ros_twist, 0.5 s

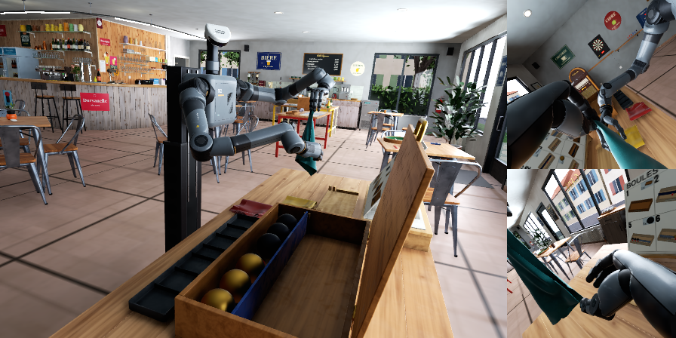R 567 -10 204, -33 84 -44, 93 36 0, 30, tips 17 25 123, 26 71 124, 6 71 125, -15 72 121. L 540 110 392, -1 -46 -89, 2 89 -46, 0, tips 13 -44 123, 24 -49 124, 6 -52 126, -13 -48 121. Base. Camera 848 -1445 495, -34 90 -26, 93 37 6

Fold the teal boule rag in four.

right_twist: {linear: {x: -0.015, y: 0.029, z: -0.011}, angular: {x: 0.00, y: 0.00, z: 0.00}}
right_gripper: {position: 0.032}
right_thumb: {thumb_x: 0.000, thumb_y: 0.000, thumb_z: 0.000}
right_index: {index_x: 0.000, index_y: -0.003, index_z: 0.000}
right_middle: {middle_x: 0.000, middle_y: 0.000, middle_z: 0.000}
right_ring: {ring_x: 0.000, ring_y: -0.002, ring_z: 0.000}
left_twist: {linear: {x: 0.000, y: 0.000, z: 0.000}, angular: {x: 0.00, y: 0.00, z: 0.00}}
left_gripper: {position: 0.000}
left_thumb: {thumb_x: 0.000, thumb_y: 0.000, thumb_z: 0.000}
left_index: {index_x: 0.000, index_y: 0.000, index_z: 0.000}
left_middle: {middle_x: 0.000, middle_y: 0.000, middle_z: 0.000}
left_ring: {ring_x: 0.000, ring_y: 0.000, ring_z: 0.000}
cmd_vel: {linear: {x: 0.000, y: 0.000}, angular: {z: 0.000}}
